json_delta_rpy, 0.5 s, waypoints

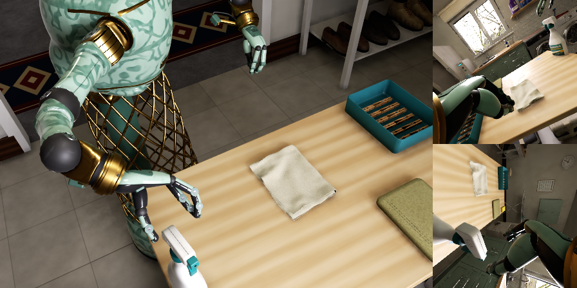R 396 -555 1096, 54 -42 -73, 62 78 1, 63, tips 12 3 105, 17 80 107, 4 78 105. L 387 9 987, 5 -35 -94, -79 56 -25, 0, tips 12 -34 104, 20 -39 105, 6 -41 105. Camera 591 -831 1626, -25 63 -73, 95 31 -6

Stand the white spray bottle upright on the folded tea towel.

{"right": {"position": {"x": 3.4, "y": -0.5, "z": -17.7}, "rotation": {"roll": -0.5, "pitch": 0.1, "yaw": -0.1}, "grip": 0.80, "thumb": {"thumb_x": 0.0, "thumb_y": -1.1, "thumb_z": -0.2}, "index": {"index_x": -0.1, "index_y": 5.6, "index_z": -0.9}, "middle": {"middle_x": 0.0, "middle_y": -1.2, "middle_z": -0.1}}, "left": {"position": {"x": 0.4, "y": 0.6, "z": -0.5}, "rotation": {"roll": 0.0, "pitch": 0.1, "yaw": 0.0}, "grip": 0.01, "thumb": {"thumb_x": 0.3, "thumb_y": -4.1, "thumb_z": -1.2}, "index": {"index_x": 0.2, "index_y": -1.1, "index_z": 0.0}, "middle": {"middle_x": -0.1, "middle_y": 1.9, "middle_z": -0.4}}}
